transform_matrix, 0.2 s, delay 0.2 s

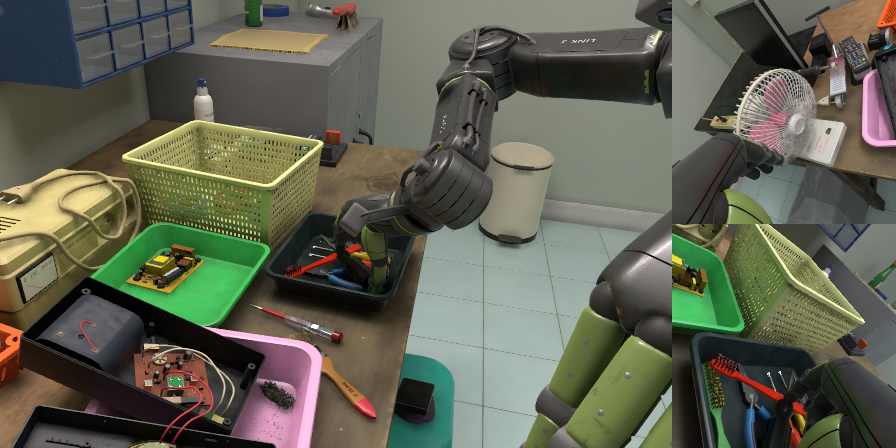R 342 -484 31, -2 -21 -98, -2 -98 21, 50, tips 15 2 125, 15 90 126, 7 45 63, -10 43 56, -22 42 51. L 511 -37 243, 0 0 -100, -100 0 0, 96, tips 15 12 123, 21 -106 124, 4 -106 125, -13 -107 122, -28 -104 102. Camera 715 37 437, -48 -74 -47, -85 53 4
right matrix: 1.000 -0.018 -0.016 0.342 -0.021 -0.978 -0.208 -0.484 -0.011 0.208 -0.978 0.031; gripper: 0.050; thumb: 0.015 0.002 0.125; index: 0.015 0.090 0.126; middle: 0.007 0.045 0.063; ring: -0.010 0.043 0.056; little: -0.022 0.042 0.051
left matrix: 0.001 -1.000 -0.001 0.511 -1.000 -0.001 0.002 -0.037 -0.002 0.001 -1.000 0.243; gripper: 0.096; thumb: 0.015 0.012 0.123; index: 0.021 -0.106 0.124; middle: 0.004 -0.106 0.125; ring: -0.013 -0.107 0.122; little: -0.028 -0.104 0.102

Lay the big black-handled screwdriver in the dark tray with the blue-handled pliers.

right matrix: 1.000 -0.018 -0.015 0.342 -0.021 -0.978 -0.205 -0.485 -0.011 0.206 -0.979 0.030; gripper: 0.055; thumb: 0.015 -0.001 0.125; index: 0.015 0.094 0.126; ring: -0.011 0.043 0.056; little: -0.021 0.041 0.051
left matrix: 0.000 -1.000 0.000 0.511 -1.000 0.000 0.002 -0.037 -0.002 0.000 -1.000 0.243
